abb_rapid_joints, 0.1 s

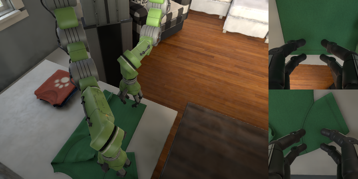R joints -5 24 34 44 134 128 92, 616 -151 803, -1 0 -100, 68 74 -1, 30, tips 18 -23 147, 18 23 146, -18 23 147, -18 -23 146. L joints -38 -38 74 73 127 139 -148, 340 -4 801, 0 0 -100, -68 -73 0, 30, tips 18 23 147, 18 -23 146, -18 -23 147, -18 23 146. Torso joints 650. Base. Camera 828 -142 1490, -61 20 -76, 31 95 0
T_ROB_R: MoveAbsJ [-5.1,24.3,34.3,43.6,133.8,128.4,91.6], vmax, fine, tool0;
T_ROB_R: g_MoveTo 29.7;
T_ROB_R: Set_thumb [18.4,-22.7,146.6];
T_ROB_R: Set_index [18.4,22.9,146.4];
T_ROB_R: Set_middle [-18.4,23.0,146.6];
T_ROB_R: Set_ring [-18.4,-23.0,146.5];
T_ROB_L: MoveAbsJ [-38.0,-37.8,73.9,72.8,126.6,139.1,-148.2], vmax, fine, tool0;
T_ROB_L: g_MoveTo 30.0;
T_ROB_L: Set_thumb [18.4,22.9,146.6];
T_ROB_L: Set_index [18.4,-23.1,146.4];
T_ROB_L: Set_middle [-18.4,-22.6,146.6];
T_ROB_L: Set_ring [-18.4,23.1,146.3];
Set_torso [650.2];
Set_base [0.0,0.0,0.0];

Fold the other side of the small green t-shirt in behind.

T_ROB_R: MoveAbsJ [-6.5,29.4,30.0,41.2,135.8,125.4,95.0], vmax, fine, tool0;
T_ROB_R: g_MoveTo 29.8;
T_ROB_R: Set_index [18.4,23.0,146.3];
T_ROB_R: Set_middle [-18.4,22.5,146.5];
T_ROB_R: Set_ring [-18.4,-23.1,146.4];
T_ROB_L: MoveAbsJ [-34.4,-37.7,74.8,71.5,126.5,139.0,-151.6], vmax, fine, tool0;
T_ROB_L: g_MoveTo 30.1;
T_ROB_L: Set_thumb [18.4,23.0,146.6];
T_ROB_L: Set_index [18.4,-23.2,146.3];
T_ROB_L: Set_middle [-18.4,-22.7,146.6];
T_ROB_L: Set_ring [-18.4,23.2,146.3];
